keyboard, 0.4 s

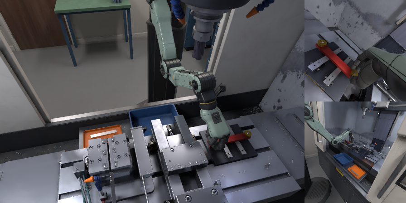R 269 712 453, 0 100 0, 41 0 -91, 20, tips 19 35 148, 31 74 149, 8 75 149, -13 48 75. Base. Camera 1730, 1 73 69, 100 -2 0

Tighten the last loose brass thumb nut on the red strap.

> a1 f1 s1 e16 x15 thumb 1 7 -4 index -1 -4 -2 middle 0 -5 -3 ring 0 1 -3
